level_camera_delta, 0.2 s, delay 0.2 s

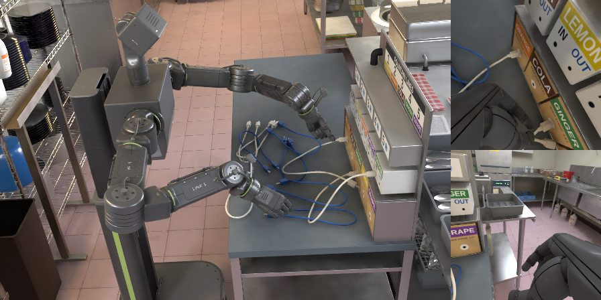R 78 967 1148, 37 82 44, 76 0 -65, 18, tips 12 18 105, 13 60 105, 6 37 62, -8 34 55, -18 33 50. L 280 996 1525, 54 60 -59, -13 -63 -77, 0, tips 8 -33 103, 14 -47 105, 5 -37 62, -8 -34 55, -18 -33 50. Base. Camera 1178, -5 55 83, 100 9 0

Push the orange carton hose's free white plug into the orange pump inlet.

R500500500500500500499t500500500i500500500m500500500r500500500l500500500 L474554511525521501513t505513501i498487501m500500500r500500500l500500500 B500500500
